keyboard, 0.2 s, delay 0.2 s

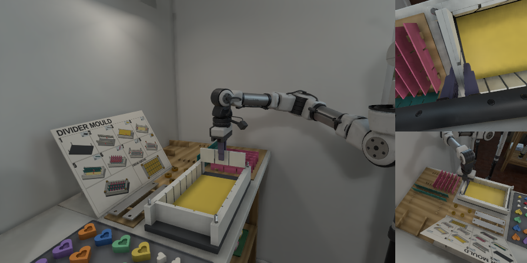R 86 293 779, 0 100 0, -42 1 -91, 11. Base. Camera 397, -1 24 97, 100 3 0

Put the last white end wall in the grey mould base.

> f3 x11
